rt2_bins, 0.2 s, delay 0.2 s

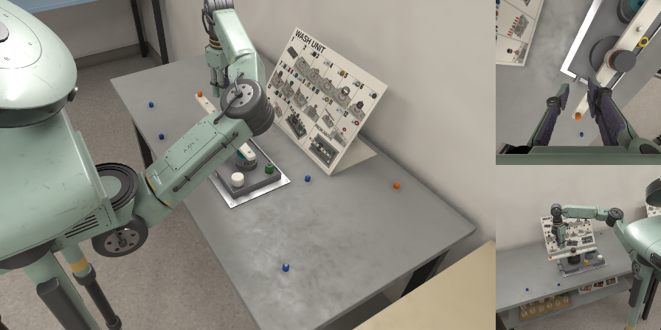R 659 351 169, 0 1 -100, -88 -48 -1, 32. Base. Camera 214 -572 824, 36 63 -69, 87 -50 0

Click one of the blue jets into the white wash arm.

0 143 92 125 129 128 135 187 128 128 128
